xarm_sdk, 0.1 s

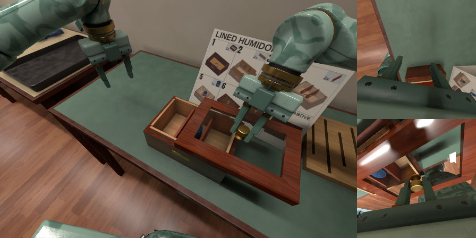R 387 -103 179, -34 23 -91, -58 -82 1, 27. L 518 260 198, 0 -1 -100, 75 -66 1, 66. Base. Camera 166 13 469, 63 11 -77, 17 -99 0
right.set_servo_cartesian([386.5, -103.2, 179.4, 179.4, 24.4, -35.4])
right.set_gripper_position(209)
left.set_servo_cartesian([517.7, 260.5, 198.1, 179.7, 0.3, 48.6])
left.set_gripper_position(510)
base.move(0.0, 0.0, 0.0)

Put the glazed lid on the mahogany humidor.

right.set_servo_cartesian([414.0, -55.5, 180.0, 179.9, 24.2, -35.2])
right.set_gripper_position(134)
left.set_servo_cartesian([521.5, 272.9, 199.3, 179.9, 0.0, 47.7])
